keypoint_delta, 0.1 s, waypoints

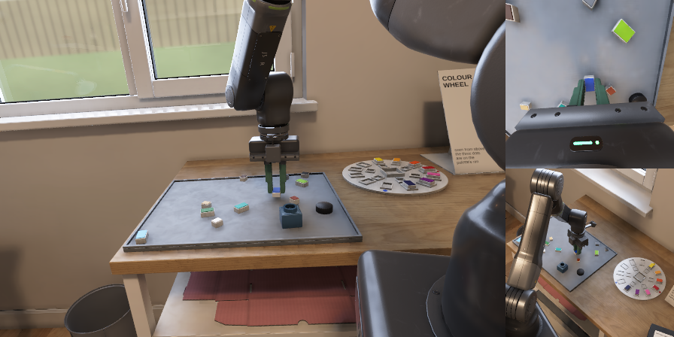R 38 276 654, 0 100 0, 99 0 -16, 18. Base. Camera 312, -2 32 95, 100 7 0

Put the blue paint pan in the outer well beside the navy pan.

R521474502506501499498500502 B500500500
